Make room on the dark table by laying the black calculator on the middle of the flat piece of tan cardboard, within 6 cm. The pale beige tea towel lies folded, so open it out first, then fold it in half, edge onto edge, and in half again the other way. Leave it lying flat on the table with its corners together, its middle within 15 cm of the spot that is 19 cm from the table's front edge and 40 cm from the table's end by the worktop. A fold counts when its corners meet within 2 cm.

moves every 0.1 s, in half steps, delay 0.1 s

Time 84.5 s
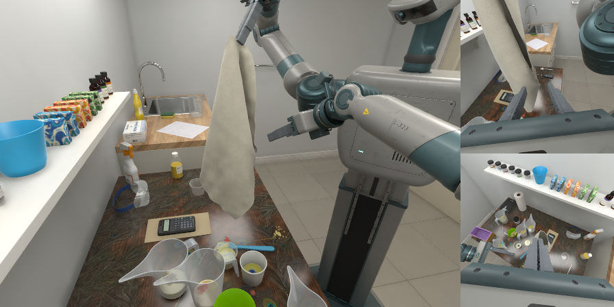C528 R506510436456580460446512583002e540504533 L536573415459558571586500550057e598548291

hold
hold
hold
hold
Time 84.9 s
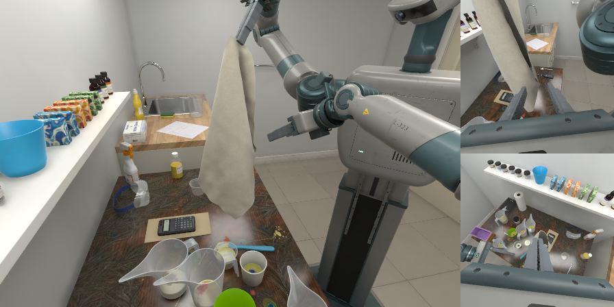C528 R506510436456580460446512583002e540504533 L536573415459558571586500550057e598548291

hold
hold
hold
hold
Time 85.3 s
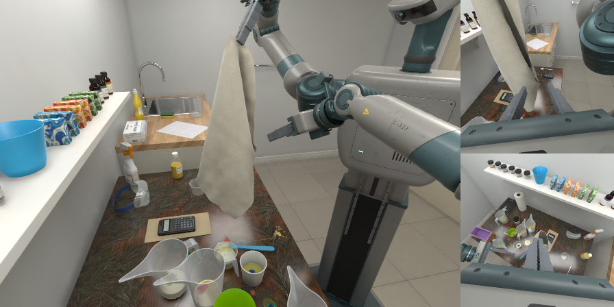C528 R506510436456580460446512583002e540504533 L536573415459558571586500550057e598548291

hold
hold
hold
hold
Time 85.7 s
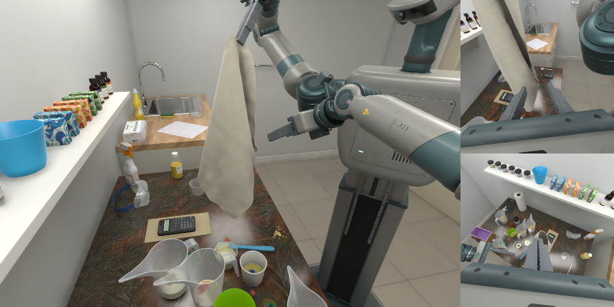C528 R506510436456580460446512583002e540504533 L536573415459558571586500550057e598548291

hold
hold
hold
hold
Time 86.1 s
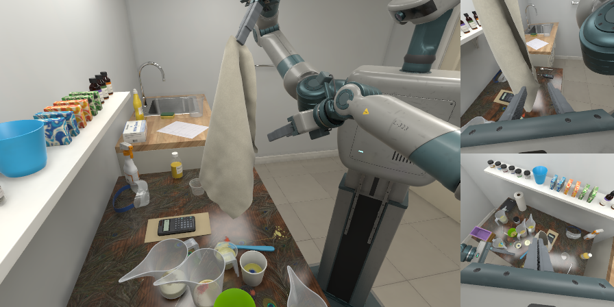C528 R506510436456580460446512583002e540504533 L536573415459558571586500550057e598548291

hold
hold
hold
hold
L505514525504488502493
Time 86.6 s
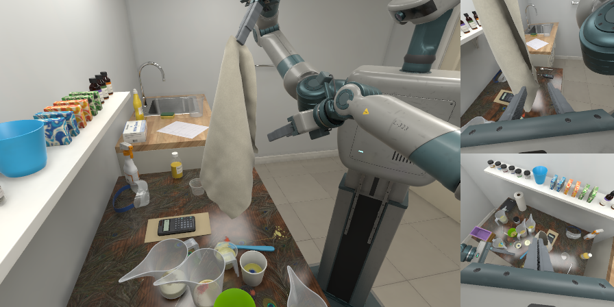C528 R506510436456580460446512583002e540504533 L536573415459558571586500550057e598548291

L506530547505476503487
L504542564507468505500
L498538562507466505500
L491532555507476505500
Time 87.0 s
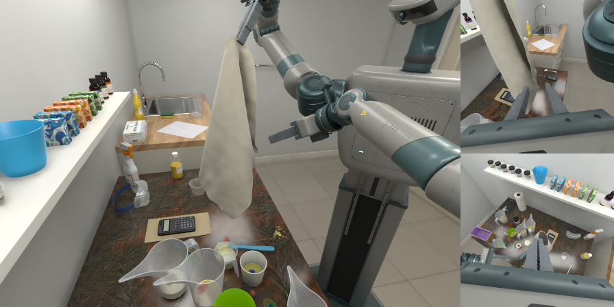C528 R506510436456580460446512584002e540504533 L536578423449555566579500561044e593553296

L486528546
L481526537
L479528534
L475526532
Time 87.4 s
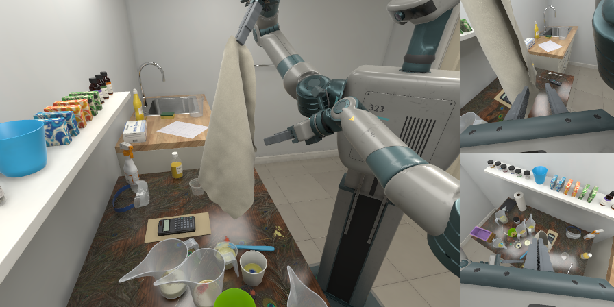C528 R506510436456580460446512583002e540504533 L533584430443552563574499567044e585563305

L474526535
L473526533
L476526533
L475526532
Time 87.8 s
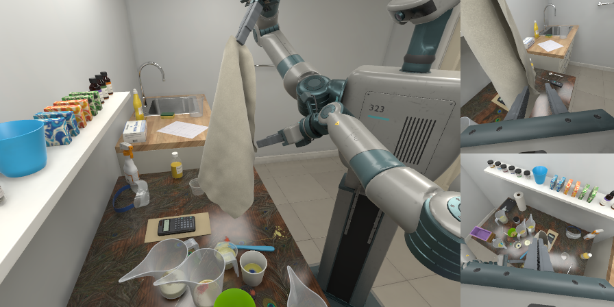C528 R506510437456580460446512584002e540504533 L528589436443553563574500567044e581567311

L475524532
L473524530
L476524531
L485516523
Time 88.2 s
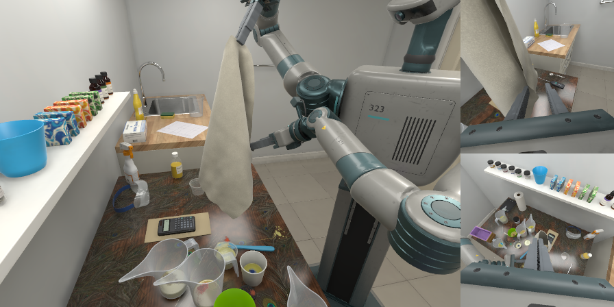C528 R506510436456580460446512584002e540504533 L523593442443553563574500567044e578571316

L493508511500500500486
hold
L500498497500500500476
hold
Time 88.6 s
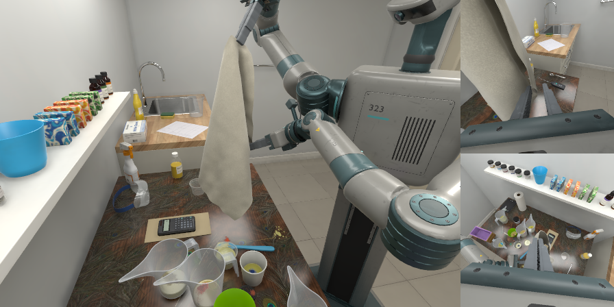C528 R506510437456580460446512583002e540504533 L521595444443553563574499567016e577572319

L500498497498498501485
L502498499
L502498499
L502498499500500500500
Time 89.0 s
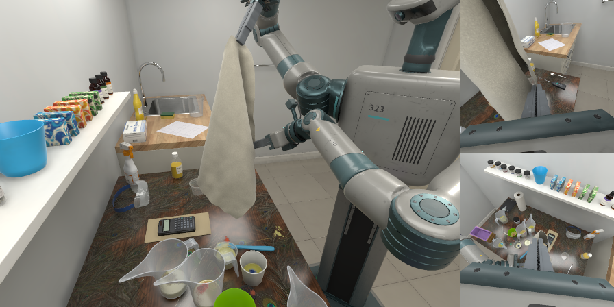C528 R506510436456580460446512583002e540504533 L521595443442553562573500568002e577572319

hold
hold
hold
hold
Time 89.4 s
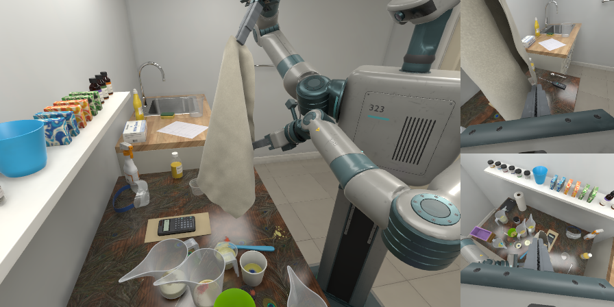C528 R506510436456580460446512583002e540504533 L520595443442553562574500568002e577572319

hold
hold
hold
hold
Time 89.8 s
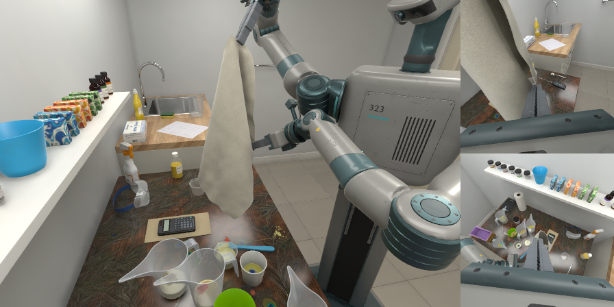C528 R506510437456580460446512583002e540504533 L520595443442553562574500568002e577572319

hold
hold
hold
hold
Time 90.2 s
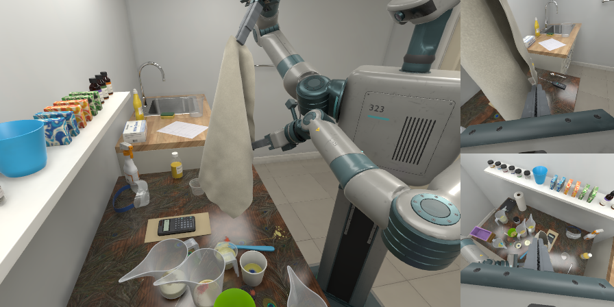C528 R506510436456580460446512583002e540504533 L520595443443553562574500568002e577572319

hold
hold
hold
hold
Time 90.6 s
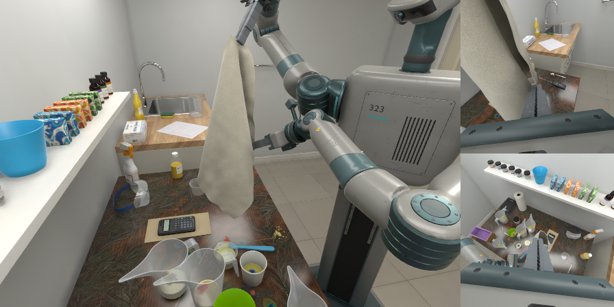C528 R506510436456580460446512583002e540504533 L520595443443553562574500568002e577572319

hold
hold
hold
hold
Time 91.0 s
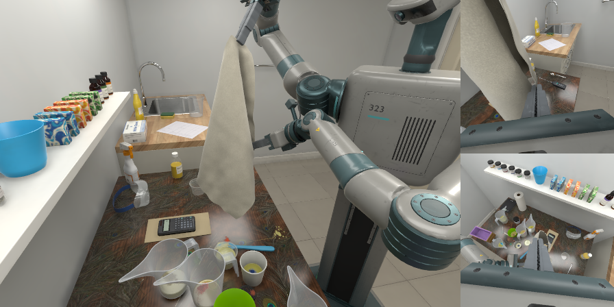C528 R506510436456580460446512583002e540504533 L520595443443553562574500568002e577572319

hold
hold
hold
hold
hold
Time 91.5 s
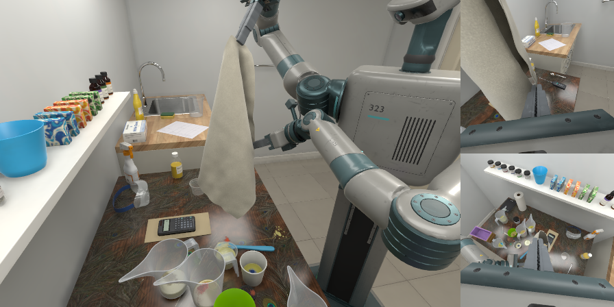C528 R506510436456580460446512583002e540504533 L520595443443553562574500568002e577572319

hold
hold
hold
hold
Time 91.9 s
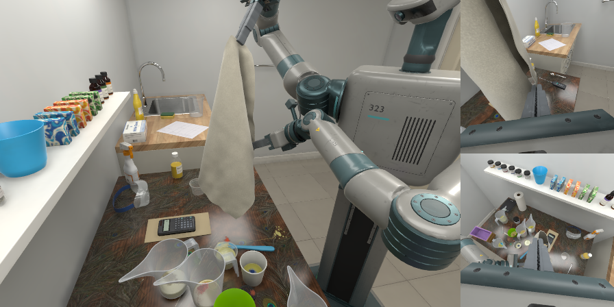C528 R506510436456580460446512583002e540504533 L520595443443553562574500568002e577572319

hold
hold
hold
hold
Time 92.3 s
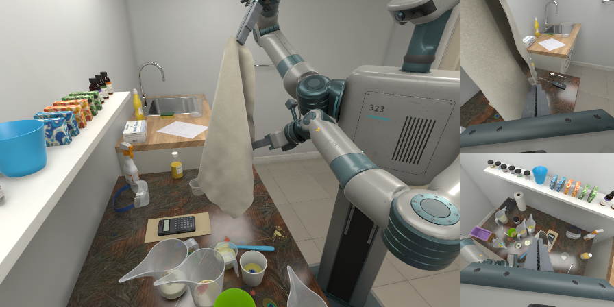C528 R506510436456580460446512583002e540504533 L520595443443553562574500568002e577572319

hold
hold
L503498500500500500510
L503498500500500500508
L503498500500500500508
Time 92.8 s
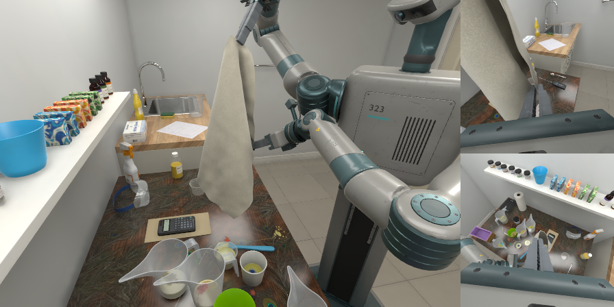C528 R506510436456580460446512583002e540504533 L520595443443553562574500568012e577572319

hold
hold
hold
hold
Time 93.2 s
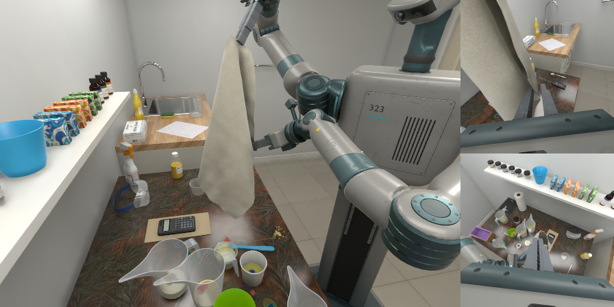C528 R506510436456580460446512583002e540504533 L520595443443553562574500568020e577572319

L498498507
L490496513
L483496520
L481496518
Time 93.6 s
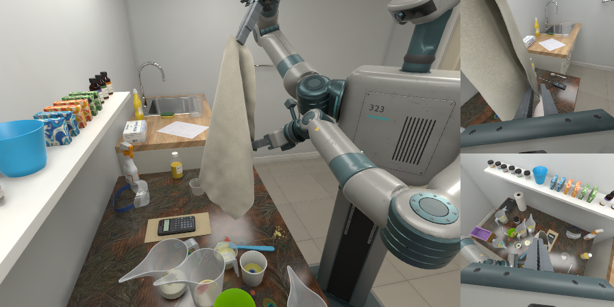C528 R506510436456580460446512583002e540504533 L520595443443553562574500568020e577572320

L488498513
L495498507
hold
hold
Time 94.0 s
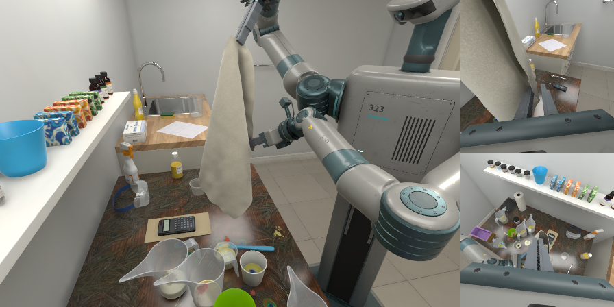C528 R506510437456580460446512583002e540504533 L517595446443553563574500568020e575571323

L504498499501500502490
hold
hold
hold
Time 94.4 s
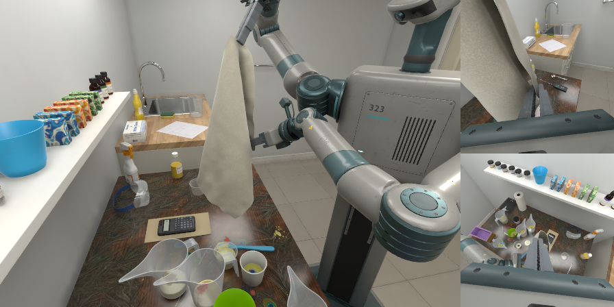C528 R506510436456580460446512583002e540504533 L516595446442553563574500568010e575572322

L503498500500500500495
L503498500500500500495
hold
hold
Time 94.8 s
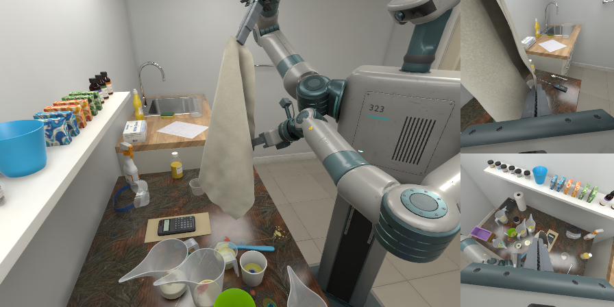C528 R506510436456580460446512583002e540504533 L516595446442552563574500568002e575572322

hold
hold
hold
hold
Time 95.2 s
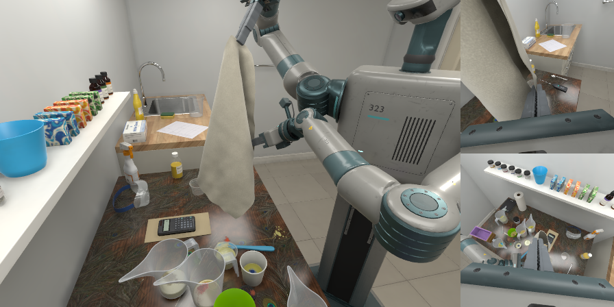C528 R506510436456580460446512583002e540504533 L516595446442552563574500568002e575572322

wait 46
R498498525498510491500 L508484488493502501500
R490498550497518481500 L514470473487504500500e497434481
R484500571497524474500 L516456460483504501500
R482500575497524474500 L518454459482504500500
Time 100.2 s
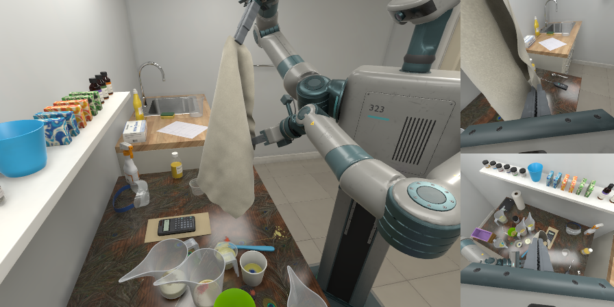C528 R505510441459583461452517586002e541505534 L517592443443555561574503567002e575568321

R484500574497526474500 L515454459483504501500
R485500573498526473500 L512454458483504501500
R486502570498526476500 L509454458483506501500
R486504567496526477500 L506448461482506500500
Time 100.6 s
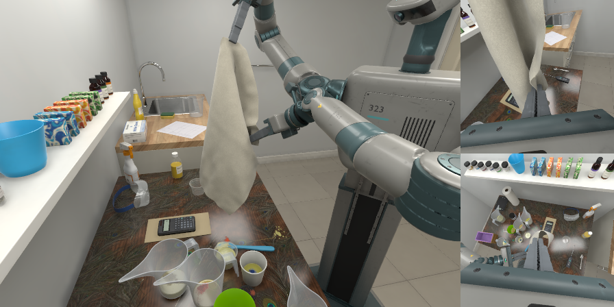C528 R501511453466587464467525591002e543509536 L519585437444560557576509565002e576553316

R486508567496528483500 L497446463482506500500
R486510567494530487500 L492442465481506503500
R486514564492530491500 L487438469481506503500
R488514560491530492500 L484436469481506503500
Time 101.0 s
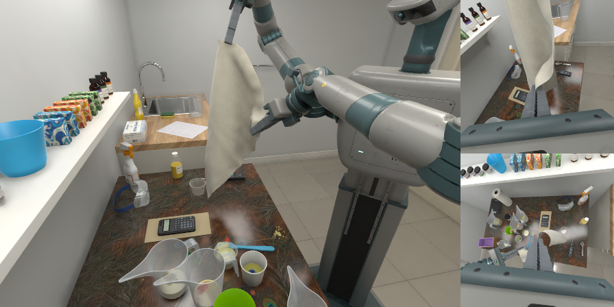C528 R498513466472590466488531594002e547512538 L518575429446567551578518560002e578539314

R488516557491530492500 L480434470481506503500
R488516557492530491500 L479434468481506503500
R488518554492530491500 L478434471481506503500
R490520553492530494500 L478432474481506503500
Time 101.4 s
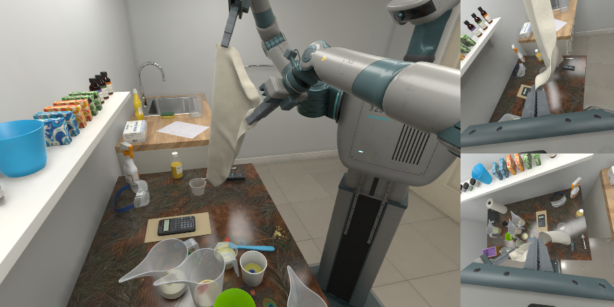C528 R495515474471589466504536593002e552517541 L515565425447571546580524555002e581526314

R493524550492530494500 L479432478484506503500
R493528548492530494500 L480430483486506502500
R493532545492528494500 L478430487488504502500
R494534542492528494500 L477428488488504502500
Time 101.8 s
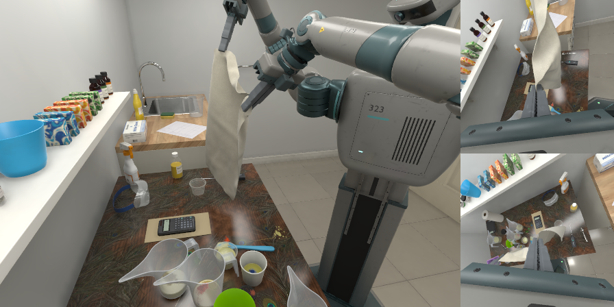C528 R493520484469589467524541588002e557522543 L510552420448575540582531549002e582516317

R495536541492528494500 L477428491490504501500
R497538539492528494500e519540510 L479428491490504501500
R495538538492528494500e503550510 L481428493490504501500
R497536537493526495500e489556509 L481432493491504502500
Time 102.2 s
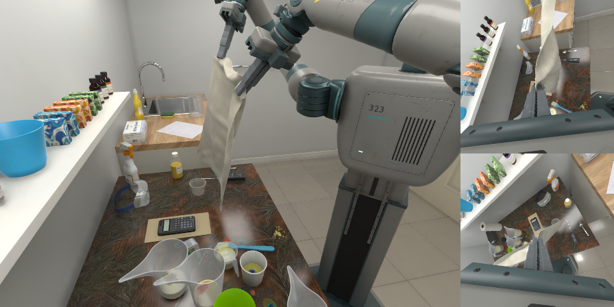C528 R491527491467589468540544580002e562528545 L506540418449577537583534545002e582509321

R498524525496518495500e490540506 L486452496
Re490522503
L502492499
hold
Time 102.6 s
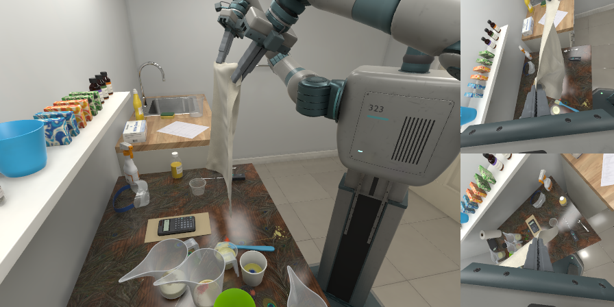C528 R490532495466589469549545575002e561535546 L503533418449579535584535542002e583504325

R504498499
hold
hold
hold
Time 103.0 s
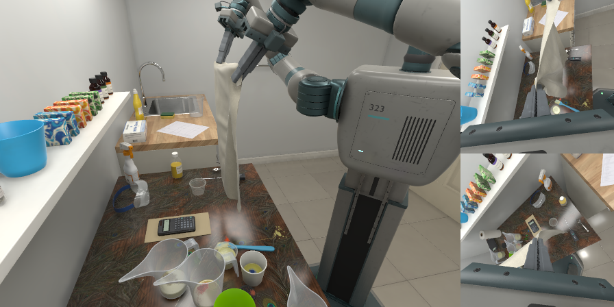C528 R490532495466589469549545575002e560535546 L503533417449578535583535542002e583504325

R503498503
hold
L504498499500502500500
hold
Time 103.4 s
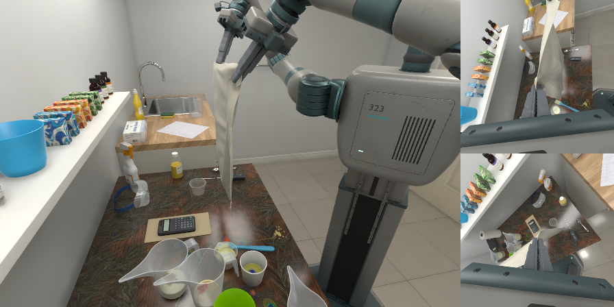C528 R490532495466589469549545575002e560535546 L503533417449578535583535542002e583504325

hold
hold
hold
hold
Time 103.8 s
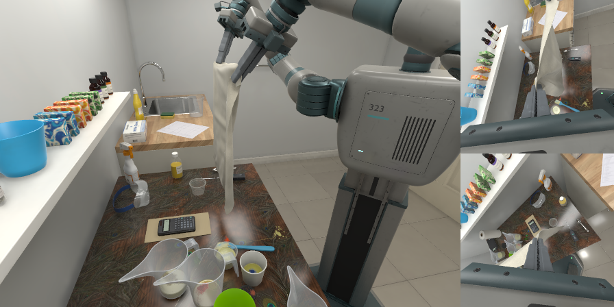C528 R490532495466589469549545575002e560535546 L503533417449578536584535542002e583504325

hold
hold
hold
hold
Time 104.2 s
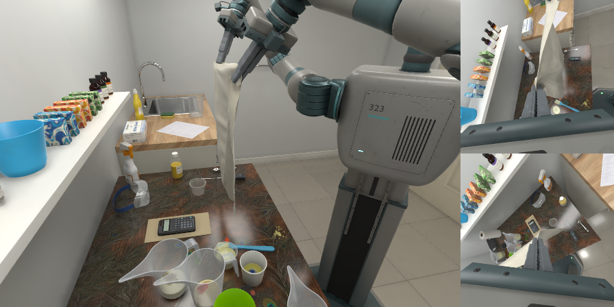C528 R490532495466589469549545575002e560535546 L503533417449578536584535542002e583504325

hold
hold
hold
hold
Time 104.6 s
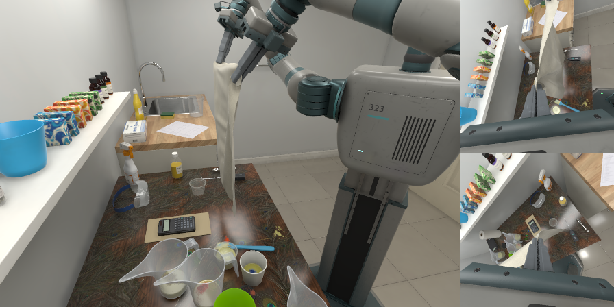C528 R490532495466589469549545575002e560535546 L503533417449578536584535542002e583504325

hold
hold
hold
hold
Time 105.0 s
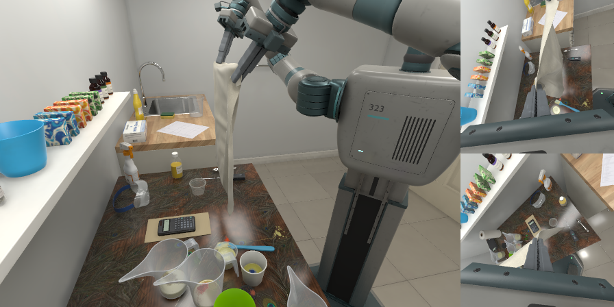C528 R490532495466589469549545575002e560535546 L503533417449578536584535542002e583504325

hold
hold
hold
hold
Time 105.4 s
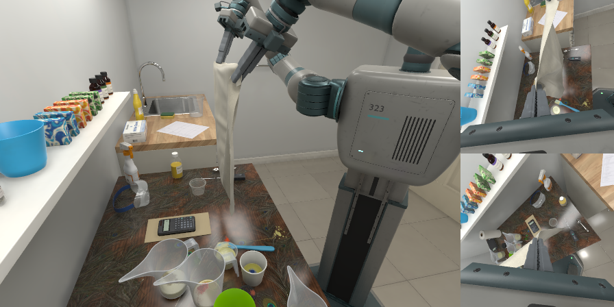C528 R490532495466589469549545575002e560535546 L503533417449578536584535542002e583504325

hold
hold
hold
hold
hold
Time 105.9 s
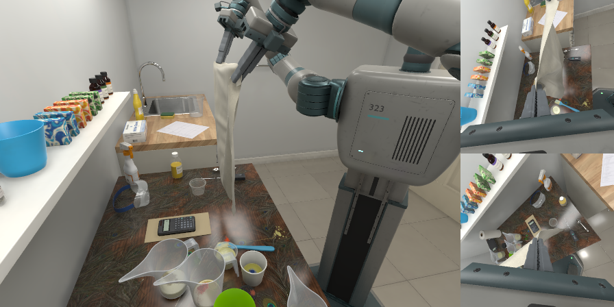C528 R490532495466589469549545575002e560535546 L503533417449578536584535542002e583504325

hold
hold
hold
hold
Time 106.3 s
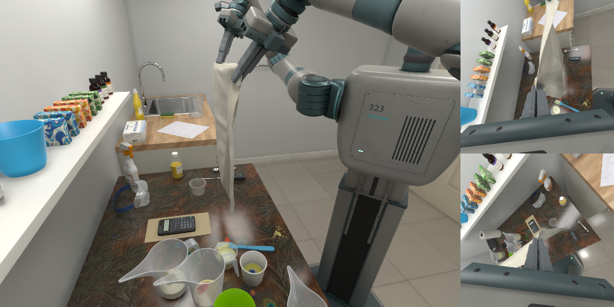C528 R490532495466589469549545575002e560535546 L503533417449578536584535542002e583504325

hold
R502524496505500493500 L501522507
R501550492511500485500 L498548513503500500500
R499570490514500480500 L493570516506500500500e485538497
R497574490516500479500 L491574518
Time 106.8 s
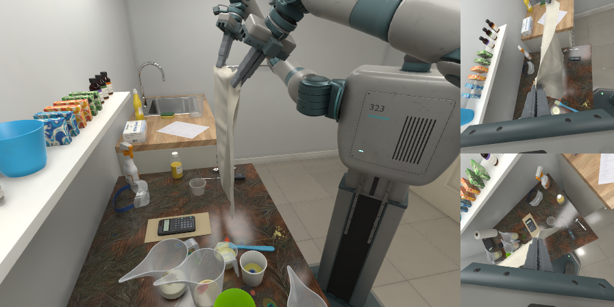C528 R490537494471591472551540577002e560535546 L503538419449578536584535542002e582506325

R501570492516500479500 L494572515506502500500
R506566492518500477500 L503566516506502500500
R512558495521500475500 L509560514506502500500
R516552497525500471500 L516554513504502499500
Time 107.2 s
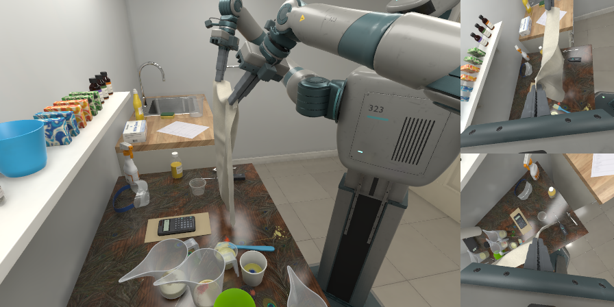C528 R489548493482596480555527579002e557534546 L501549421449577539584534543002e579514323

R520546499530500470500 L522550510504502499500
R525544502531498469500e470442483 L528548508505502496500
R534546503530498470500e485434482 L536548506503502495500
R542548504526498472500e490442482 L545552507504504492500
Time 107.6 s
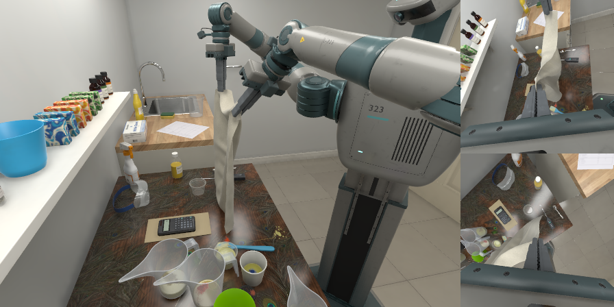C528 R492558493502600499557500582002e552526544 L504560423451576542585531543002e578519321

R552554503525496477500e495462488 L555556509504504489500
R561560504524496479500e493484495 L562562508503504485500
R566566504524494482500 L569566507501504483500
R569570504521494482500 L572568505500506482500
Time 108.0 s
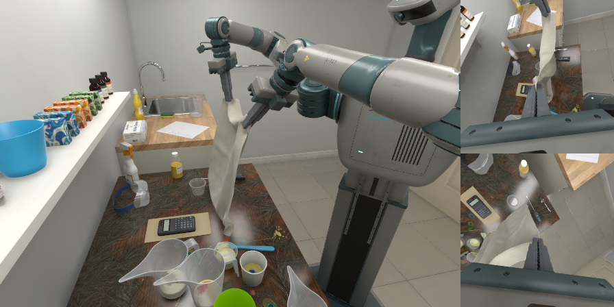C528 R501568493516598514554479582002e551518541 L513570424457579544588525542002e578525318

R568572503520494483500e498472488 L574570503500506482500
R568574500516494481500e497466487 L572570499500506482500
R568576497505494478500e499486496 L574570495497504481500
R567580493491494474500e499526508 L574570492495504481500
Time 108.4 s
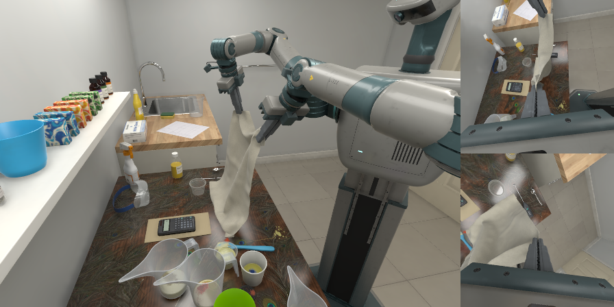C528 R512582494526593527547463580002e551514540 L525583425467583546591515539002e579531315

R565584490478496471500e504552517 L574570492495504481500
R562588490476496471500e501558517 L573570491493504480500
R561588488476496471500e496558514 L573570488493504480500
R557590484477494472500e492532509 L571566485493504482500
